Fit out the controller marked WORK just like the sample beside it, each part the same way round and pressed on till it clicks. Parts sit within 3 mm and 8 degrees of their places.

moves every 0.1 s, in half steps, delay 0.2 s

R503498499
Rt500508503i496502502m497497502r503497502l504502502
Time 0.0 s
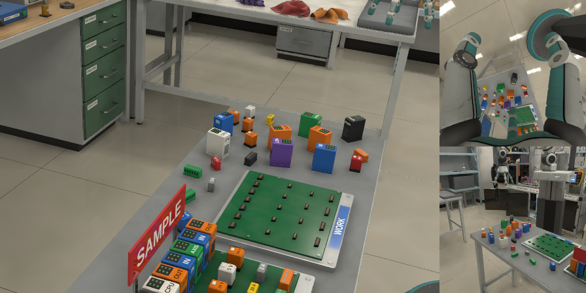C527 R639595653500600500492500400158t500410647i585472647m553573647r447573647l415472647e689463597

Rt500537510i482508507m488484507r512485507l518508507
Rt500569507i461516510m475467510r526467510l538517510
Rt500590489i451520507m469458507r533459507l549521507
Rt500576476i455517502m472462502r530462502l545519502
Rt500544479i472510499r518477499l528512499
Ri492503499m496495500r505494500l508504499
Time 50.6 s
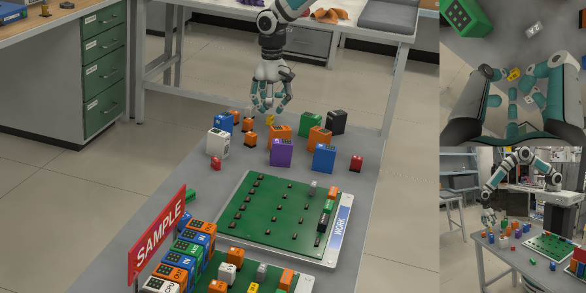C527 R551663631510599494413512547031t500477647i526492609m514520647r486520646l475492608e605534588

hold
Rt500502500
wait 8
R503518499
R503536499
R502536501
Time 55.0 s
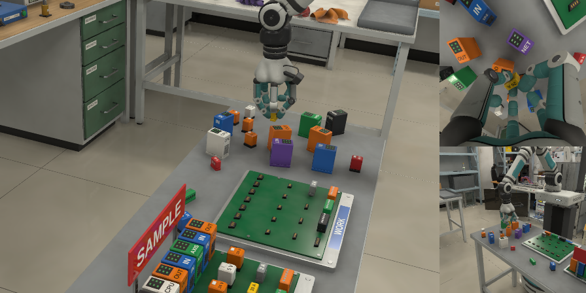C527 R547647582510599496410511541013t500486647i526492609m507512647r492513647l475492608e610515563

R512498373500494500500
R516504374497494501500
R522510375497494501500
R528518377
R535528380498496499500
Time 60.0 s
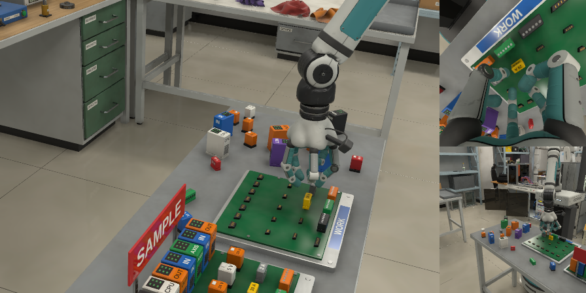C527 R560654520507600496407508535031t500477647i526492609m514520647r485519647l475492608e615509534

R466486618504516502500
R464494617504516502500
R462500616503518503500
R462506616503518503500
R460512616505518504500
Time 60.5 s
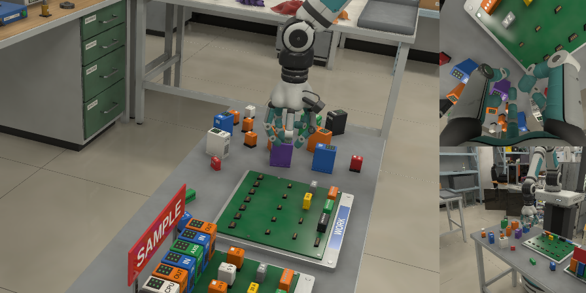C527 R551648552504600496412506547031t500477647i526492609m514520647r485519647l475492608e615508548

R457520612506520502500
R458526606506522502500
R460534590505522504500
R466538570505518504500
R476534542503512503500
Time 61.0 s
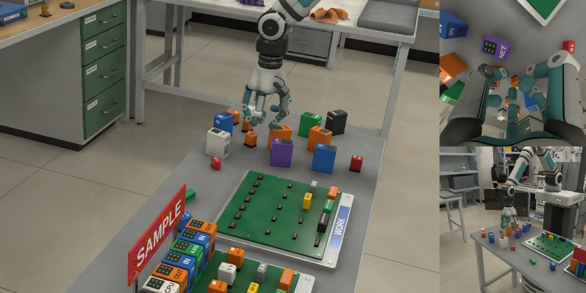C527 R539653583502600498422503563031t500477647i526492609m514520647r485519647l475492608e607517562

R487526521501508503500
R495512507
R500502500502500501500
R503498499
hold
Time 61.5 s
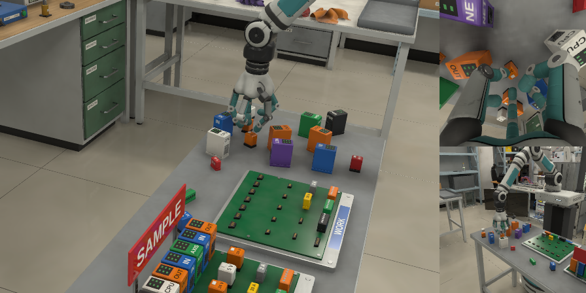C527 R533661594500600499430500571031t500477647i526492609m514520647r485519647l475492608e601526568

Rt500496499m499498500
hold
Rt500495499
Rt500493500
Rt500492501
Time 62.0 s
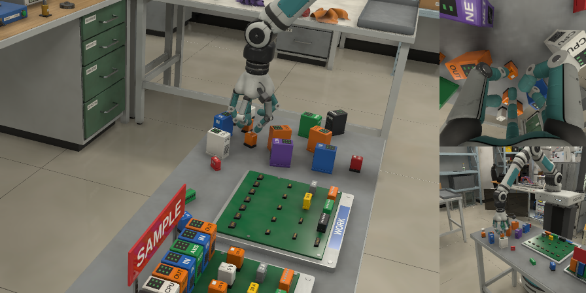C527 R533661594500600500429500571032t500475646i526492609m514519647r485519647l475492608e601526568

Rt500492501
hold
hold
hold
hold
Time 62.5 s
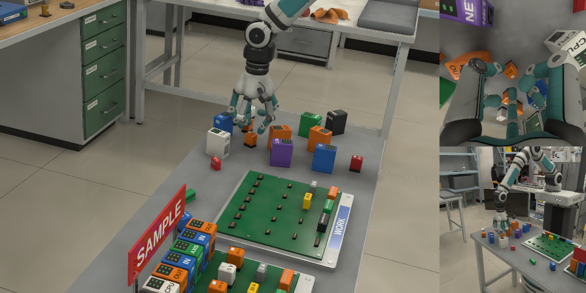C527 R533661594500600500429500571039t500464647i526492609m513518647r485519647l475492608e601526568

R502518501
R501536503
R499534502
R502524501
hold
R502502501
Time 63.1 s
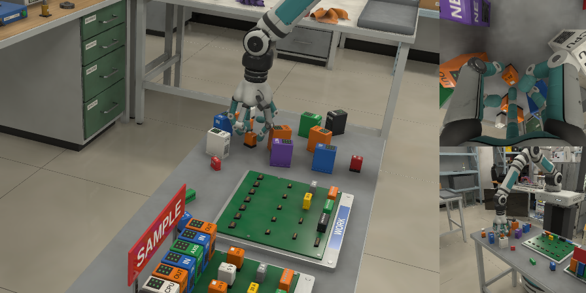C527 R533667594500600500429500571039t500463647i526492609m513518647r485519647l475492608e598529569

hold
hold
Rt500506501m498497500r502497500
hold
Rt500507500m498497500r502497500
Rt500506499m498497500r502497500
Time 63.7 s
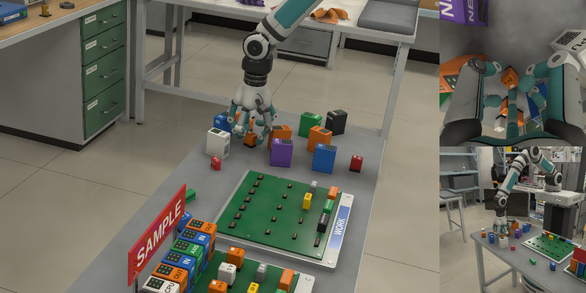C527 R533669594500600500429500571038t500465647i526492609m513518647r486519647l475492608e597530569

Rm498497500r502497500
Rm498497500r502497500
Rt500502499m498497500r503497500
Rt500503499r503497499
Rt500505499m498497499r503497499
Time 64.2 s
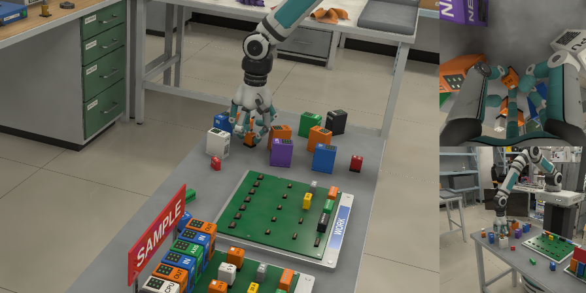C527 R533668594500600500429500571026t500472647i526492609m510514647r489515648l475492608e597530569

Rt500506498m497496498r504496498
Rt500506498m496495498r504495498
Rt500507497m496494497r504494497
hold
R502496501
R503490499500498500500
R500478494
R498468484
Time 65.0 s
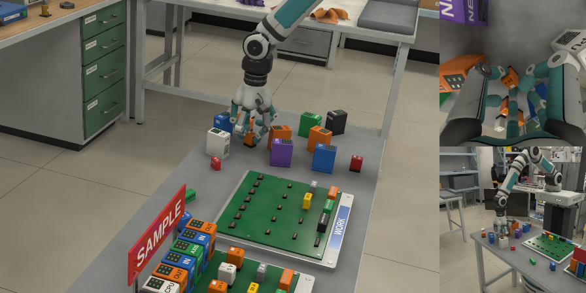C527 R533668594500600500429500571023t500473647i526492609m509513648r491513648l475492608e598530569

R494452458500494500500
R493438434500488500500
R502436418500484500500
R514444408498480499500
R527454405498476499500
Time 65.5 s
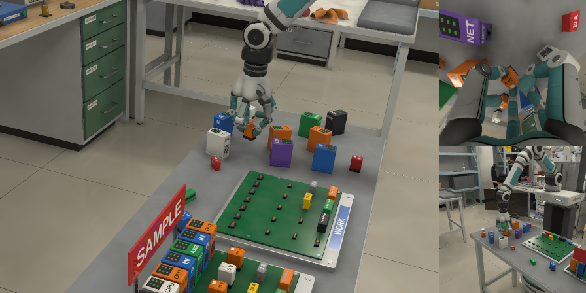C527 R531658585499600500425499567023t500473647i526492609m509513648r491513648l475492608e601523563

R540466404498476499500
R550482406498478499500
R556500408498478499500
R555520410498480499500
R551536413498482499500
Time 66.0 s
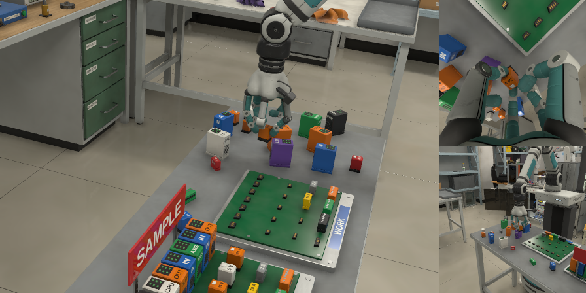C527 R540647559500600500413500549023t500473647i526492609m509513648r491513648l475492608e611512550

R542544426498486499500
R532542444498492499500
R519532465497496501500
R510520480
R508510492
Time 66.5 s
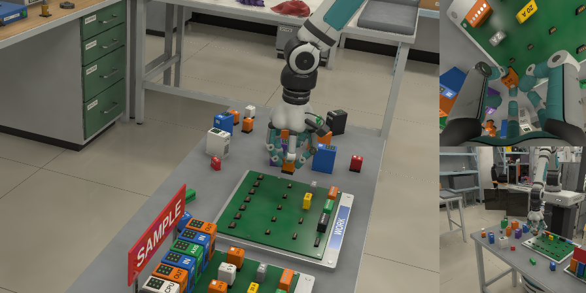C527 R551657537500600500407500536023t500473647i526492609m509513648r491513648l475492608e611511540

hold
hold
hold
R502502501
R502506501497500501500
R502506501
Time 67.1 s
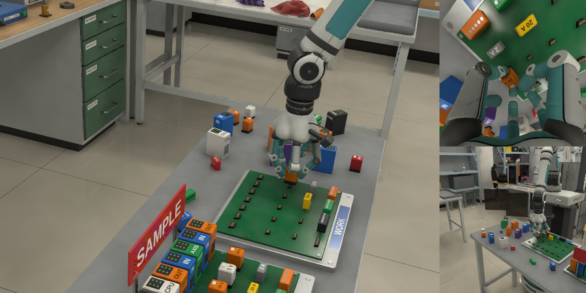C527 R553660534500600499406500535023t500473647i526492609m509513648r491513648l475492608e609512539

R502506501
R502506501
R504504502
R504502502
hold
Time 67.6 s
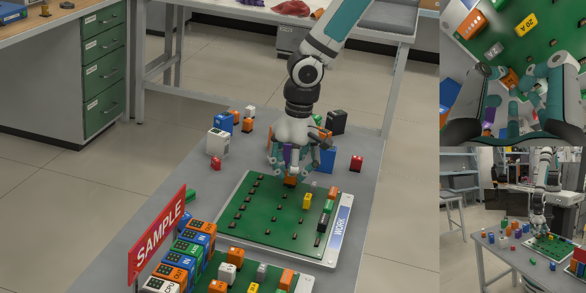C527 R552662534499600498406500535022t500473647i526492609m509513648r492513648l475492608e608514539

hold
Rt500496499m502503500r498503500
hold
Rt500495499
R502500501t500494500m502503500r498503500
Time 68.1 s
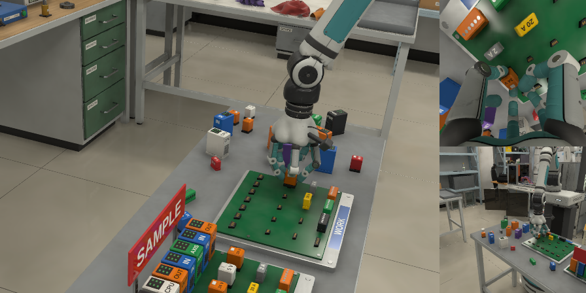C527 R553662534499600498406500535025t500471646i526492609m509514648r491514647l475492608e608514539

Rt500493501m502503500r497502500
Rm503502500r497502500
Rt500498500m503502500r497502500
Rm503502500r498503500
hold
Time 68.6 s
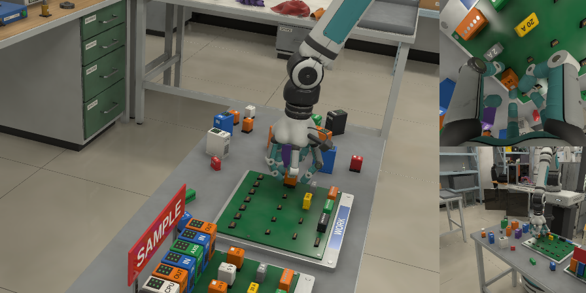C527 R553663534499600498406500535037t500463647i526492609m512518648r488518647l475492608e607514539

Rm501501499r499501499
hold
hold
R503480503
R504460510500496500500
R506448533500486500500
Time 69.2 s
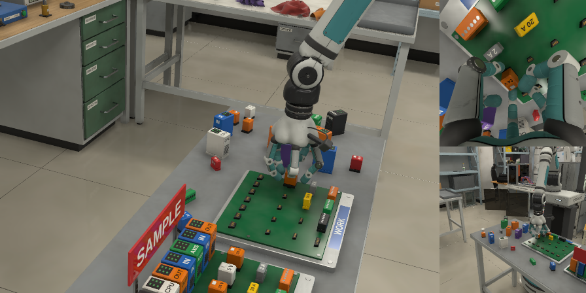C527 R553662534499600498406500535041t500463646i526492609m514519646r486519646l475492608e607514539

R501446559500476500500
R495458585500466500500
R487474603503462499500
R484486610503462499500
R482494610502462501500
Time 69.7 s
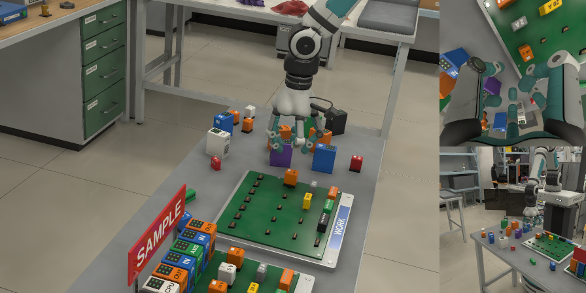C527 R552650549500600498401500514041t500463646i526491609m515519646r486520646l475492608e615508545

R480498611502462501500
R478502610502462501500
R478506610502464501500
R477506612502464501500
R475508611502464501500
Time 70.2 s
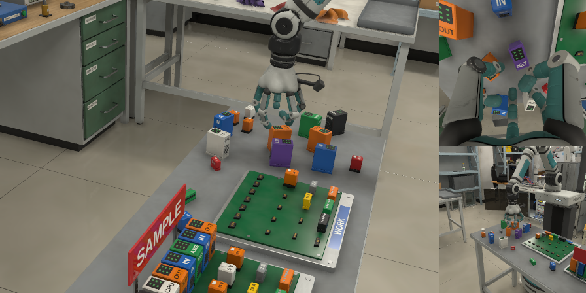C527 R546650580500600498402500478041t500463646i526492609m515519646r486520646l475492608e613511558

R476510609502464501500
R477512607502462501500
R479514608504460502500
R479516606504460502500
R482518601502460501500
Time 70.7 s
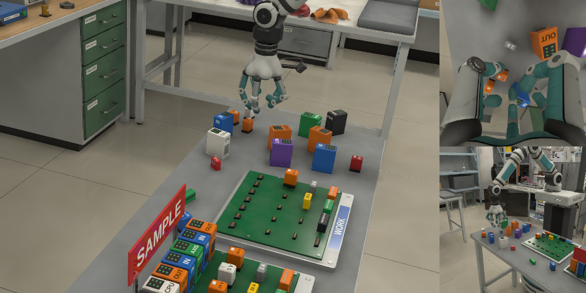C527 R539653610501600499417500445041t500463646i526492609m515519646r486520646l475492608e607522573

R487522588501462503500
R492522570501466503500
R499520545502476501500
R504518521502486501500
R504510506
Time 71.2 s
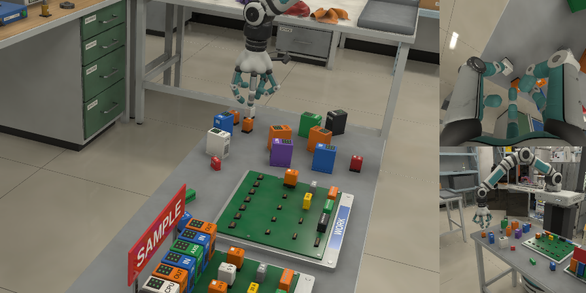C527 R535659635500600499441500419041t500463646i526492609m515519646r486520646l475492608e603536586

hold
hold
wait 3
R502498496
hold
hold
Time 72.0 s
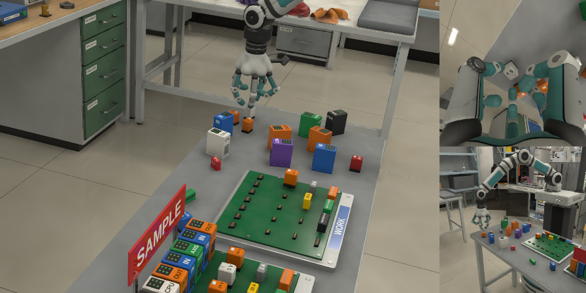C527 R535661636500600500444500417041t500463646i526492609m515519646r486520646l475492608e602538588

hold
R504516502
R503534503
R501534503
R502524501
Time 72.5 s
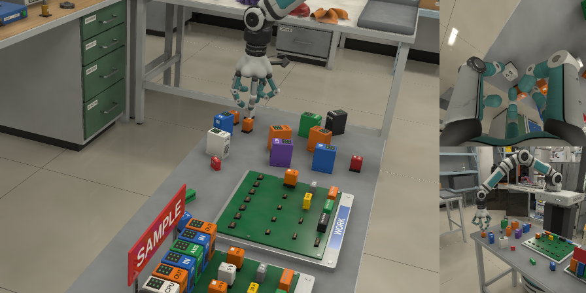C527 R536664636500600500444500417041t500463646i526492609m515519646r486520646l475492608e602539588

hold
R503502499
hold
hold
Rt500505501m498497500r502497500
hold
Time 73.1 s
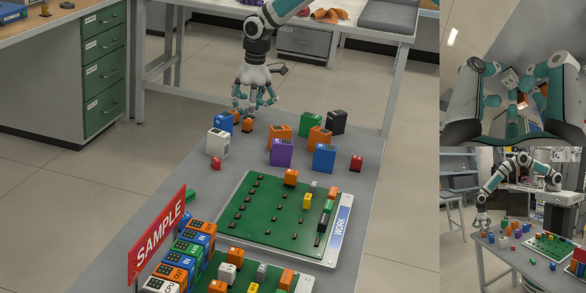C527 R536668636500600500444500417041t500463646i526492609m515519646r486520646l475492608e600542589

Rt500505501m498497500
Rt500507500m498497500r502497500
Rm498497500r502497500
Rm498497500r502497500
Rm498497500r502497500
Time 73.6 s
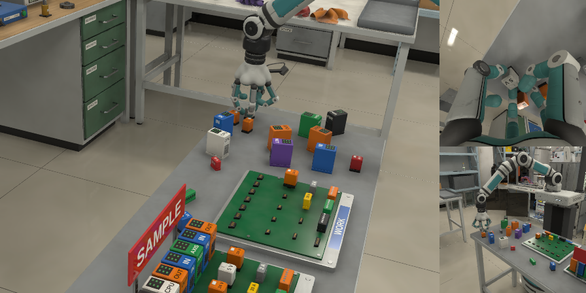C527 R536668636500600500444500417030t500471647i526492609m512516647r488516646l475492608e600542589

Rt500502499m497498500r502497500
Rt500503498m497498500
Rt500504497m497498500r502497500
Rm498497500
Rt500504498m498495499
Rt500504499m498493497r503495498
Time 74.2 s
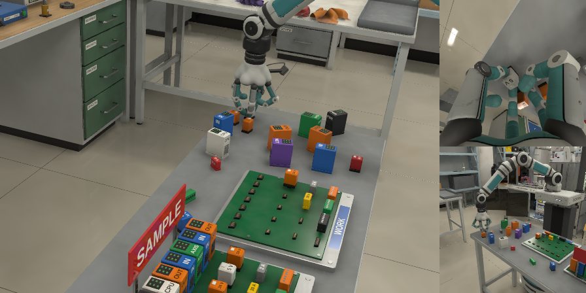C527 R535668636500600500444500417025t500473646i526492609m509514648r490514648l475492608e600542589

R503496499
R503490499
R501474498500502500500
R500458489500506500500
R499442461500518500500
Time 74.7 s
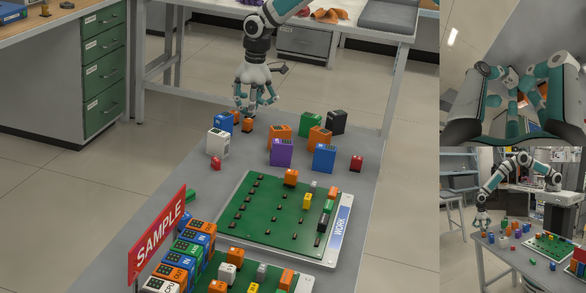C527 R536667636500600500444500417023t500472647i526492609m509512648r491513648l475492608e601542589

R501432431500532500500
R504438408500536500500
R507452395498536499500
R509464389498536499500
R511470385498536499500
